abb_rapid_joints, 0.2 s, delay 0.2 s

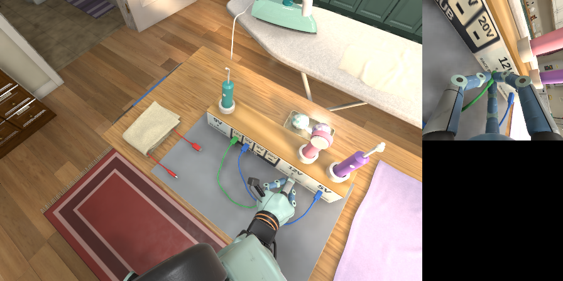R joints 26 61 105 -22 -56 66, 624 -231 57, 90 -11 -42, 11 -89 45, 5, tips 0 -12 145, 8 4 144, -9 5 144. Torso joints 322. Base. Camera 379 -141 661, 37 25 -89, 51 -86 -3
MoveAbsJ [26.1,61.1,105.3,-21.9,-55.9,65.9], vmax, fine, tool0;
g_MoveTo 5.0;
Set_thumb [0.0,-11.9,144.7];
Set_index [8.0,4.4,143.8];
Set_middle [-9.3,4.7,143.9];
Set_torso [321.8];
Set_base [0.0,0.0,0.0];

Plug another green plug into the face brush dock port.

MoveAbsJ [26.1,61.0,105.4,-21.9,-55.9,65.9], vmax, fine, tool0;
g_MoveTo 4.8;
Set_thumb [0.0,4.7,135.2];
Set_index [-11.4,-7.7,129.3];
Set_middle [9.8,-7.6,130.0];
Set_base [0.1,0.0,0.0];
